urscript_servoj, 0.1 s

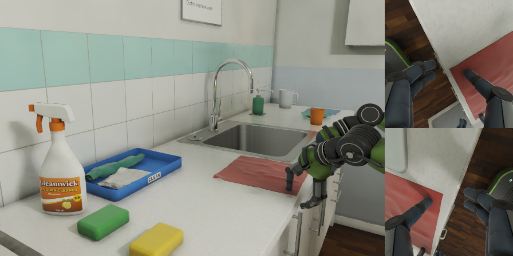R joints -5 -12 114 21 -46 156, 515 -142 3, 31 13 -94, -87 -36 -33, 55, tips 0 -38 146, 12 34 147, -12 34 147. L joints -12 -12 114 18 -43 160, 509 95 3, 33 -16 -93, 84 -40 36, 48, tips 0 35 146, 12 -31 147, -12 -31 147. Torso joints 694. Base. Camera 331 908 381, 53 -81 -24, -84 -55 1
servoj([-0.0849, -0.2016, 1.9965, 0.3640, -0.8094, 2.7275]) # right
rq_move(144) # right
set_thumb([0.000, -0.038, 0.146]) # right
set_index([0.012, 0.034, 0.147]) # right
set_middle([-0.012, 0.034, 0.147]) # right
servoj([-0.2050, -0.2085, 1.9898, 0.3168, -0.7494, 2.7893]) # left
rq_move(157) # left
set_thumb([0.000, 0.035, 0.146]) # left
set_index([0.012, -0.031, 0.147]) # left
set_middle([-0.012, -0.031, 0.147]) # left
set_torso([0.694])
set_base([0.000, 0.000, 0.0000])

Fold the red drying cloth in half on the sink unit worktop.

servoj([-0.0880, -0.2391, 2.0042, 0.4045, -0.7304, 2.6911]) # right
rq_move(168) # right
set_thumb([0.000, -0.031, 0.146]) # right
set_index([0.012, 0.029, 0.147]) # right
set_middle([-0.012, 0.029, 0.147]) # right
servoj([-0.2002, -0.2424, 1.9942, 0.3597, -0.6787, 2.7475]) # left
rq_move(175) # left
set_thumb([0.000, 0.030, 0.146]) # left
set_index([0.012, -0.026, 0.147]) # left
set_middle([-0.012, -0.026, 0.147]) # left
set_base([0.000, 0.000, -0.0002])
